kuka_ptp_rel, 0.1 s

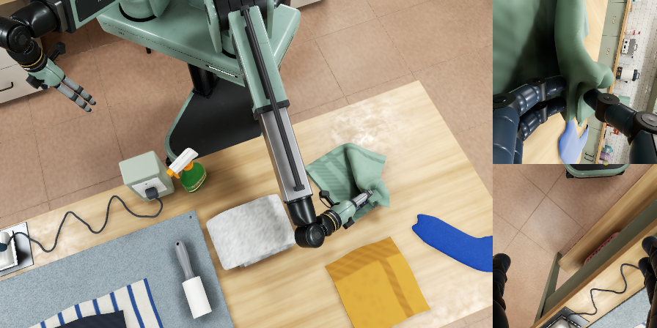R joints 0 113 4 0 -113 -90, 440 -170 1136, 0 0 -100, 0 100 0, 126, tips 0 -75 146, 12 74 147, -12 74 147. L joints 42 73 216 -63 -99 -68, 311 689 938, -80 47 -38, -33 20 92, 16, tips 0 17 144, 12 -16 146, -12 -16 145. Torso joints 707. Camera 700 507 2008, -30 -16 -94, -41 91 -2

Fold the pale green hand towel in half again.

L: GRIP(34.9)
